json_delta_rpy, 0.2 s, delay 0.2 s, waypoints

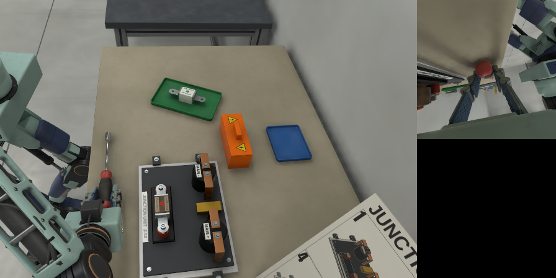R 382 -267 28, -14 81 -57, -99 -17 -1, 33. Camera 555 -620 674, 7 63 -77, 100 0 9

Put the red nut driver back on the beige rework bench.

{"arm": {"position": {"x": -0.9, "y": -0.2, "z": -1.5}, "rotation": {"roll": 0.1, "pitch": 0.0, "yaw": 0.0}, "grip": 0.00}}
